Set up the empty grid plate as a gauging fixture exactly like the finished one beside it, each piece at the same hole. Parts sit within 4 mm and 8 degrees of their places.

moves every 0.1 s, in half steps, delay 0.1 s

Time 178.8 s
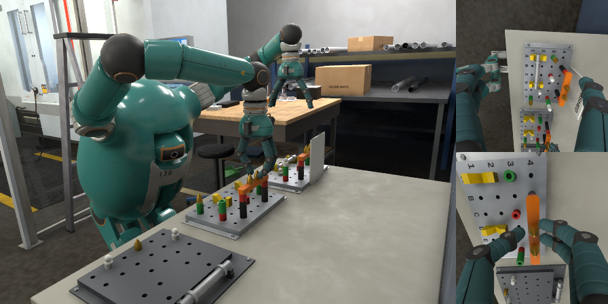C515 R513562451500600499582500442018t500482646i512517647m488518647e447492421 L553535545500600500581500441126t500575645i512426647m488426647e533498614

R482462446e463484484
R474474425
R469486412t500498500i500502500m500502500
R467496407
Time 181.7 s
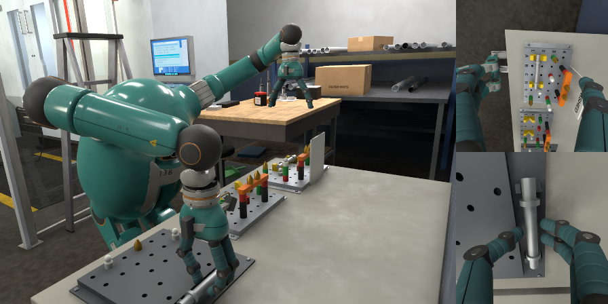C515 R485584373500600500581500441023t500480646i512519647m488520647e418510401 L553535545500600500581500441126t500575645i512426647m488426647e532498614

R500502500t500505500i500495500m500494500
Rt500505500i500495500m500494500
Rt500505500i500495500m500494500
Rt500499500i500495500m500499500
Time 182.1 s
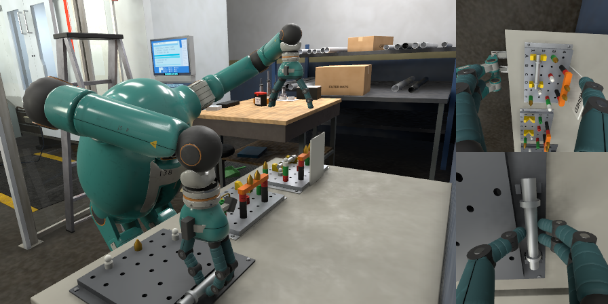C515 R485585373500600500581500441014t500484646i512515647m488515647e418510401 L553535545500600500581500441126t500575645i512426647m488426647e532498614

Rt500503499i500498499m500497499
Rt500508497i500495498m500494497
Rt500512495i500493497m500491496
hold
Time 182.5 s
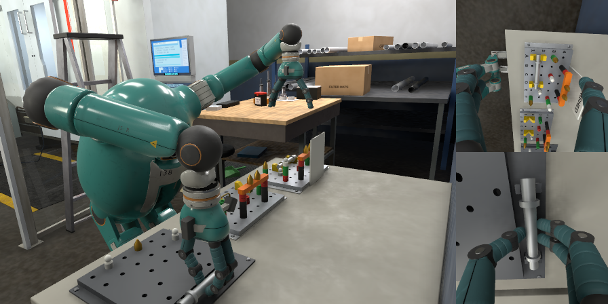C515 R485585373500600500581500441012t500484646i512514647m488514647e418510401 L553535545500600500581500441126t500575645i512426647m488426647e532498614

Rt500511496i500492497m500490497
Rt500511496i500491497
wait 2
R500482500
R501464503
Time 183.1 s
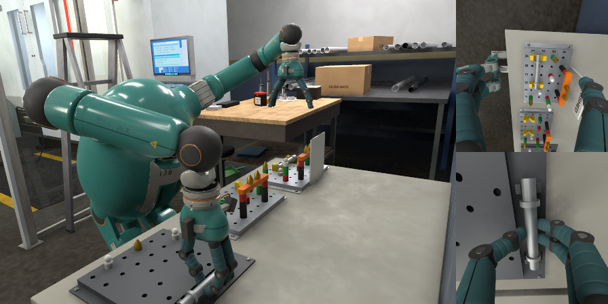C515 R485585373500600500581500441011t500485645i512514647m488514647e418510401 L553535545500600500581500441126t500575645i512426647m488426647e532498614

R502444514
R504434530
R508436556e489462510
R512446582
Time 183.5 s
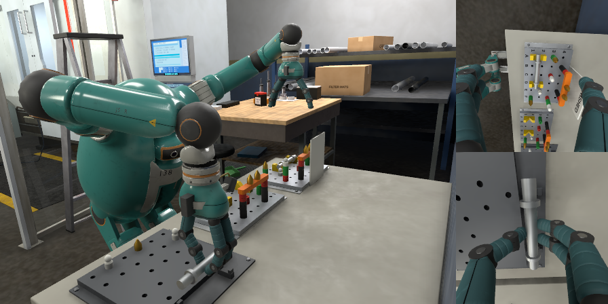C515 R485574376500600500581500441011t500485645i512514647m488514647e416506402 L553535545500600500581500441126t500575645i512426647m488426647e532498614

R513458595
R516466599
R515476600
R514480602e516474514
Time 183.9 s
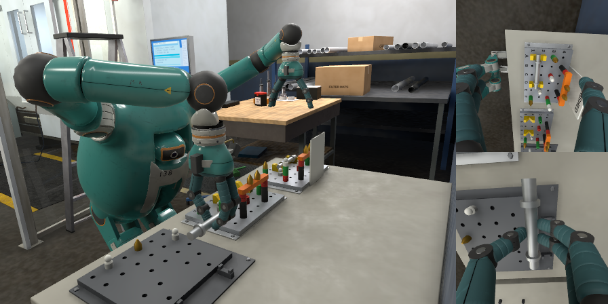C515 R488565396500600500581500441011t500485645i512514647m488514647e415499404 L553535545500600500581500441126t500575645i512426647m488426647e533499614

R514484602e520474515
R514488602500500500500e524478515
R516494603e530482516
R515496605e538482519
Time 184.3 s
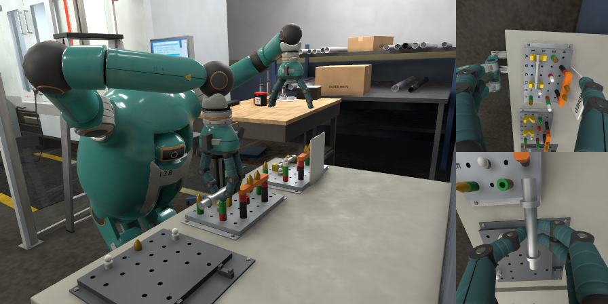C515 R491561419500600499581500441011t500485645i512514647m488514647e419494407 L553535545500600500581500441126t500575645i512426647m488426647e533498614

R513502604e540482522
R516502603e545482526
R514510602e551486529
R514514602501500498500e555488533
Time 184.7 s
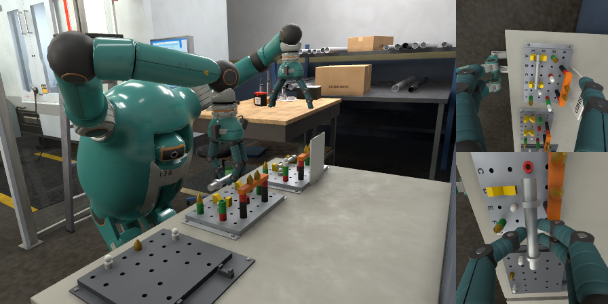C515 R495562441499600499581500441011t500485645i512514647m488514647e428490412 L553536545500600500581500441126t500575645i512426647m488426647e533499614

R513526600e559494535
R513538591e559500535
R509550565e550510526
R504554537e536518513
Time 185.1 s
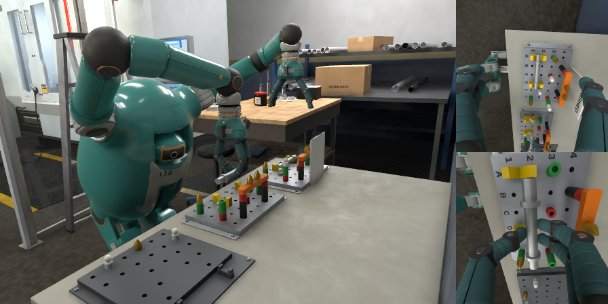C515 R498568463500600499581500441011t500485645i512514647m488514647e442489420 L553535545500600500581500441126t500575645i512426647m488426647e533498614

R501542513e522518505
R501524503e509512500
R500510500e501504498
hold
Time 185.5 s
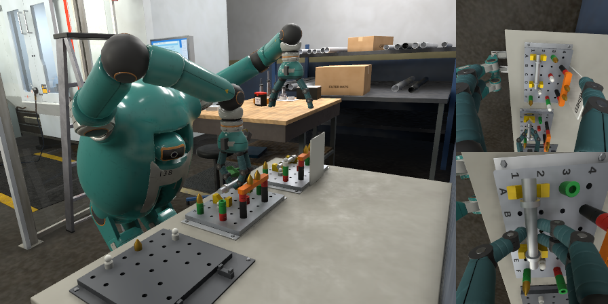C515 R498577468500600499581500441011t500485645i512514647m488514647e447492421 L553535545500600500581500441126t500575645i512426647m488426647e533498614

hold
hold
R496504498500498500500
R495510498499498502500
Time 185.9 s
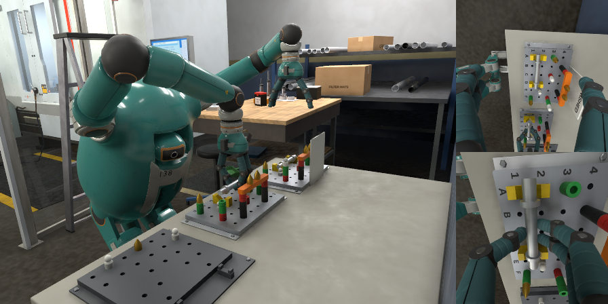C515 R498577468500600500581500441011t500485645i512514647m488514647e447492421 L553535545500600500581500441126t500575645i512426647m488426647e533499614

R496510498
R500506500
R500504500
R500504500
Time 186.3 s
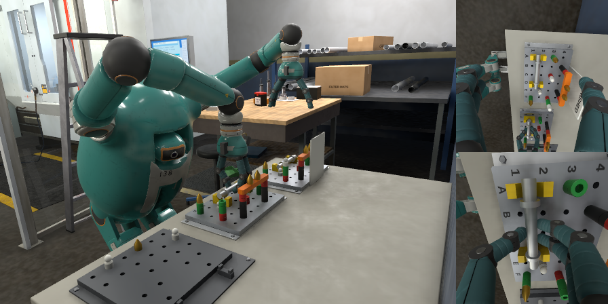C515 R498579468499600499581500442011t500485645i512514647m488514647e448493421 L553535545500600500581500441126t500575645i512426647m488426647e533499614

R500506500
R498508499
R498506499
R500504500
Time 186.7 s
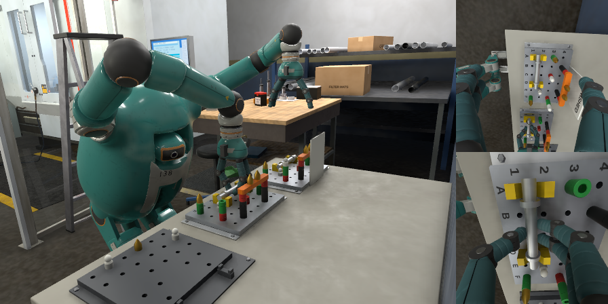C515 R497581468499600499581500442011t500485645i512514647m488514647e448494421 L553535545500600500581500441126t500575645i512426647m488426647e533499614

R500502500
hold
R500500500
hold
Rt500508497i500493497m500492497
R500500500t500503499i500498499m500497499
Rt500499500i500501500m500501500
Rt500498500i500502500m500502500
Rt500497500i500503500m500503500
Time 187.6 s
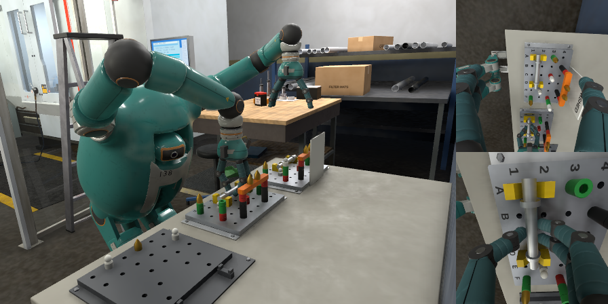C515 R498582468499600499581500442014t500484646i512515647m488515648e448494421 L553535545500600500581500441126t500575645i512426647m488426647e533499614

Rt500496500i500504500m500504500
Rt500496500m500504500
Rt500498500m500503499
Rm500501499
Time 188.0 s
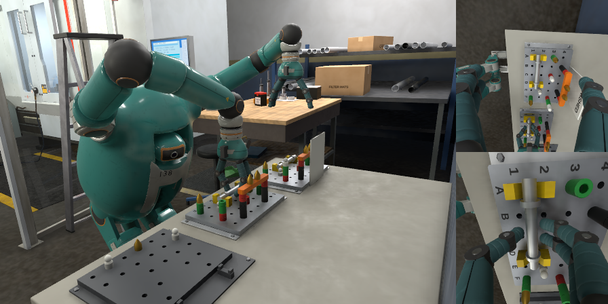C515 R498582468499600499581500442022t500480646i512519647m488519647e448494421 L553535545500600500581500441126t500575645i512426647m488426647e533499614

hold
hold
Ri500500499
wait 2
R498484499
R496468494
R486456476
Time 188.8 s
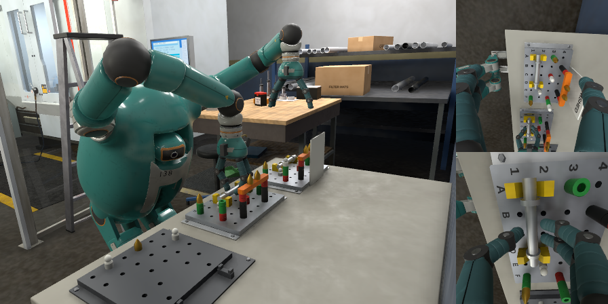C515 R497579467499600499581500442022t500480646i512519646m488519647e448494421 L553535545500600500581500441126t500575645i512426647m488426647e533499614

R473452457
R461458439e429482467
R455470428t500501500e422490464
R453480423t500504498i500498499m500497499e418500462
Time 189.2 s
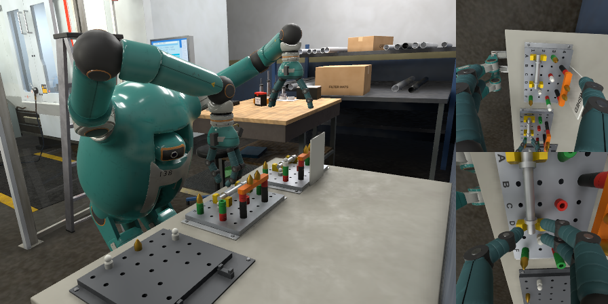C515 R491570457500600499581500442022t500480646i512519646m488519647e436490416 L553535545500600500581500441126t500575645i512426647m488426647e533499614

R450488419t500502500i500498500m500498500e416510463
R450494419t500504499i500498500m500497499e416514467
R450500421t500506498i500496499m500495499e420518474
R451504422t500499500i500500501m500500501e420518478
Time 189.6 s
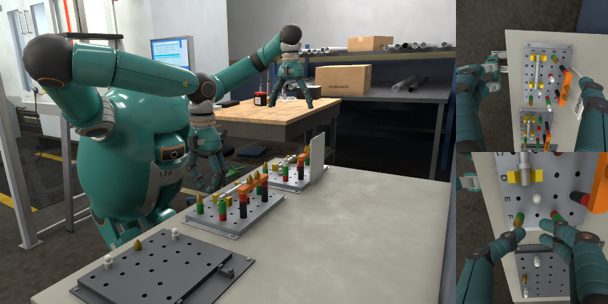C515 R480568439500600500581500442016t500484645i512517646m488517646e418492408 L553535545500600500581500441126t500575645i512426647m488426647e533499614

R450512421t500497501m500501501
R453520423500502500500
R455530428m500501500
R464540443
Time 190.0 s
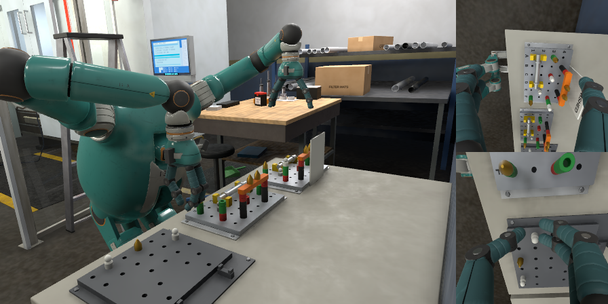C515 R469571422500600500581500441018t500482645i512518647m488517647e400497404 L553535545500600500581500441126t500575645i512426647m488426647e533498614

R476548461
R488540482
R496524494
R500510500
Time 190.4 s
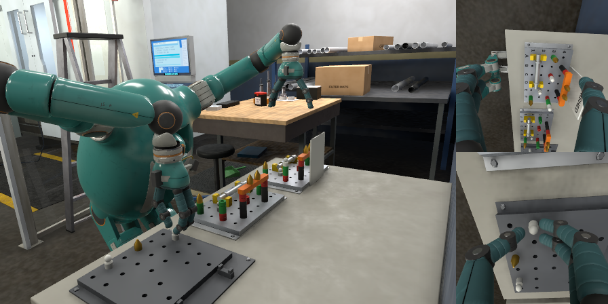C515 R464580415500600500581500441018t500482645i512518647m488517647e394502402 L553535545500600500581500441126t500575645i512426647m488426647e533498614

hold
hold
hold
R500506500
R498510499
